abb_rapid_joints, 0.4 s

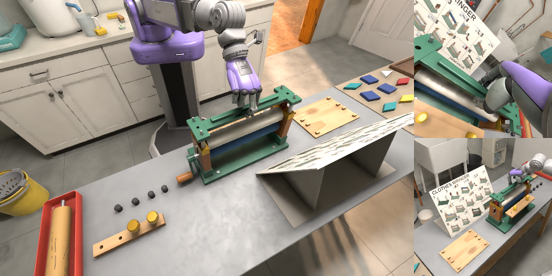R joints -35 96 35 -14 -59 17, 583 336 228, 6 -5 -100, 94 34 4, 30, tips 15 24 122, 23 69 124, 7 70 123, -8 28 64, -17 31 56. Torso joints 654. Base. Camera 991 240 586, -65 -4 -76, 2 100 -7
MoveAbsJ [-34.8,95.8,35.3,-14.4,-59.0,16.9], vmax, fine, tool0;
g_MoveTo 30.3;
Set_thumb [14.7,24.0,122.2];
Set_index [23.4,68.6,123.6];
Set_middle [6.9,70.1,122.7];
Set_ring [-8.3,28.4,63.9];
Set_little [-17.1,31.3,56.3];
Set_torso [653.8];
Set_base [0.0,0.0,0.0];

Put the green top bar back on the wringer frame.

MoveAbsJ [-34.7,95.7,35.9,-14.3,-58.9,16.9], vmax, fine, tool0;
g_MoveTo 35.6;
Set_thumb [14.6,20.8,122.5];
Set_index [23.7,71.1,123.7];
Set_middle [7.4,72.3,122.9];
Set_ring [-8.8,27.9,63.9];
Set_little [-16.3,31.1,57.8];
